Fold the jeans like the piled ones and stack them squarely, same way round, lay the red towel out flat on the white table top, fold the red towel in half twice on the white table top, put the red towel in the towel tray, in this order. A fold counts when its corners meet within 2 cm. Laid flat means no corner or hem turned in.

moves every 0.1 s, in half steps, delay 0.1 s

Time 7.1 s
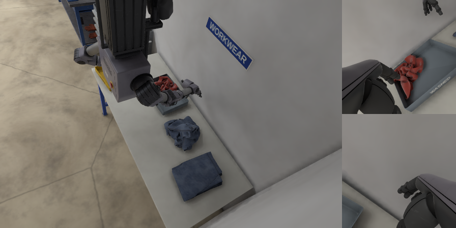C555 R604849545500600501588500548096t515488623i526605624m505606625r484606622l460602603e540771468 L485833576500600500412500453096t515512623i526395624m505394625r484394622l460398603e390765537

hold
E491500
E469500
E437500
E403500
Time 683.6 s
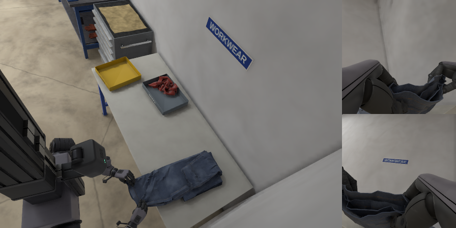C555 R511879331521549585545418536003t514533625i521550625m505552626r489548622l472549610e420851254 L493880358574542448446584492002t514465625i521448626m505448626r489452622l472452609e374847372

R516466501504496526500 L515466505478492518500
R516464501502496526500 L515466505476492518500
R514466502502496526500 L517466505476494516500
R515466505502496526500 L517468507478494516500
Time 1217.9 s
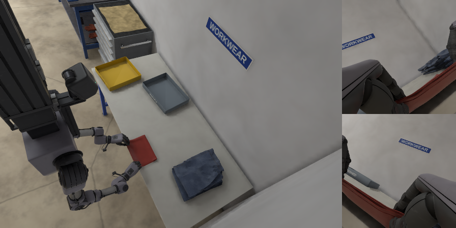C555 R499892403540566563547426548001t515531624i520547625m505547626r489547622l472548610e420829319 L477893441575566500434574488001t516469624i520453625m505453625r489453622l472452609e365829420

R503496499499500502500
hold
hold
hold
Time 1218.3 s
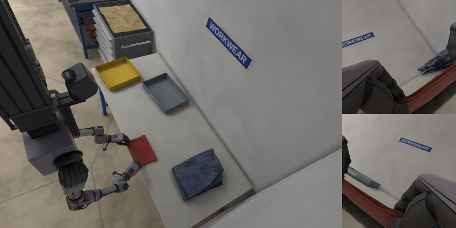C555 R499892403539567563548426548001t515531624i520547625m505547626r489547622l472548610e420829319 L477892441574567499434574487001t516469624i520452625m505453625r489453622l472452609e365829420

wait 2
R504488500500496504500 L502488504498504503500
R506474501499492511500 L507476504493508508500
R510468503498492512500 L508468507491508508500
R510466503498492512500 L506466506491508508500t501482494i499510495m500505497
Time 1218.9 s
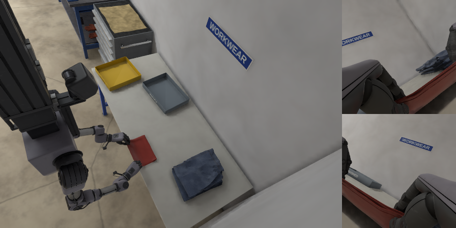C555 R499890403535568564549428550001t515531624i520547625m505547626r489547622l472548610e418829319 L478890441573568496432572488001t516469624i520453625m505453625r489453622l472452609e365829418

R509468505498492512500t502516495i499491496m500495497 L506468506491508508500t501489497i499507497m500504498
R510468503496492511500t501510497i500494497m500497498 L509468505490508510500t500491498i499506498m500503499
R509466505498492512500 L509468505490508510500
R509464505497492514500i499493497m500496498 L509464505491508508500
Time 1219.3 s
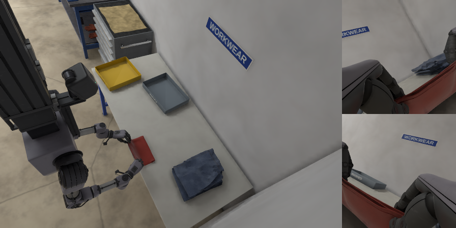C555 R501883404525572565552434554002t515531624i520548625m505548626r489547622l472548610e415829322 L479884442568572486426566487002t516469624i521451625m505453625r489453622l472452609e365829415

R509462505497492514500 L509462505492508509500
R510460506497494514500 L509458508491508511500m500503498
R511458504498494512500 L509458508490506510500
R511456504498494512500 L509456508490506510500
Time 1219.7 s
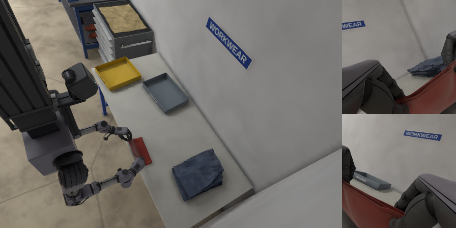C555 R502875405513576564556441559002t515531624i521548625m505547626r489547622l472548610e415829326 L481875443560576476420559487002t515470625i520453625m505454625r489453622l472452609e367829413

R511456504497492514500 L510456506490506510500
R511456504497492514500 L510456506491506508500
R510456503498494512500 L509458505492506507500
R508454502497494510500 L506454506493506508500
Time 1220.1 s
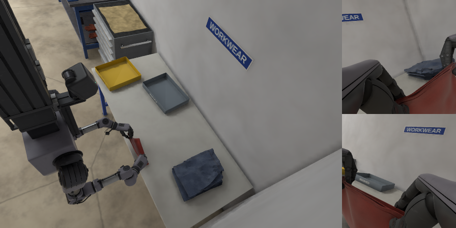C555 R504866406502578563558448563002t515531624i521549625m505547625r489547622l472548610e417829328 L483866444554578468416553487002t515470625i520453625m505454625r489453622l472452609e371829413

R507454504498496508500 L506454506493506508500t501487496i499507497
R508454502498496508500t501513497i499492497m500496498 L506454506492504507500t501485495i499508496m500504498
R506454501499496511500t501515496i499491496m500495498 L504454505492504507500t501483495i499509496
R506454501499494511500t501513497i499491497m500496498 L505454503494506506500t501481494i499510496m500505498
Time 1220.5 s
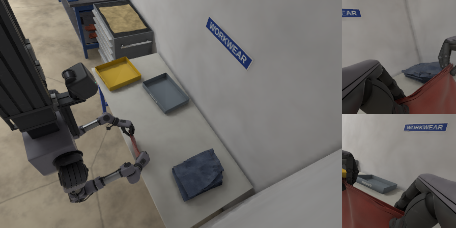C555 R505856407495579562559453565002t515531624i521549625m505547625r489547622l472548610e420829330 L484856444549579462413547487001t515470624i520454624m505454625r489453622l472452609e374830415

R505454503498494508500t501514496i499490496m500495498 L505454503494506506500t502479493i499510496
R505454503498496508500t501517495i499489496 L504454505494504506500t502478492i499511495m500505497
R503454502500498509500t502519494i499488495m500494497 L502452504493504505500
R504454500500498509500t502521493i499488495 L503454502493504505500
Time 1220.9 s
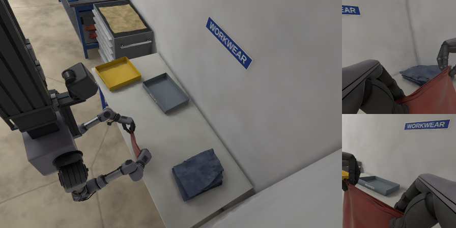C555 R506848407489579560560457567002t515531625i520548625m505547626r489547622l472548610e423830331 L484848445544579458411543488001t516469624i520453625m505454625r489453622l472452609e377830416

R504454500501496507500t502522492i499488494m500493496 L503456502494502506500
R504454500501496507500 L503454502495502504500
R504456500498496508500i499487494 L501454503494504503500
R503456502498498508500 L501456503494504503500
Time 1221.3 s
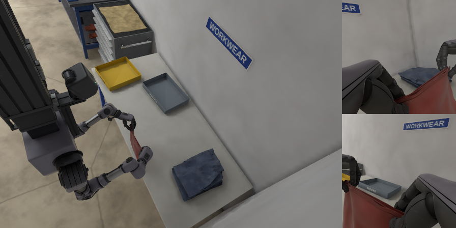C555 R506838407483578560561460568001t515532624i521549625m505547626r489547622l472548610e427830333 L485838445541579454409539487001t516469624i520452625m505454625r489453622l472452609e381830418

R502472501 L502472504496502502500
hold
R498500499 L498500499
hold
